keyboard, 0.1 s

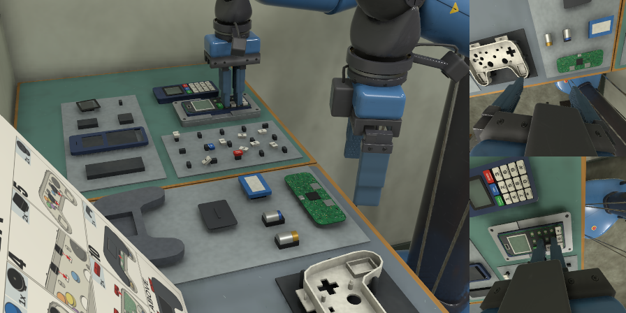R -1 418 918, 0 100 0, 95 0 31, 14. L 158 338 532, 0 100 0, 8 0 100, 94. Camera 448, 1 51 86, 100 -1 0

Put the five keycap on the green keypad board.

R> r5 s2 q1
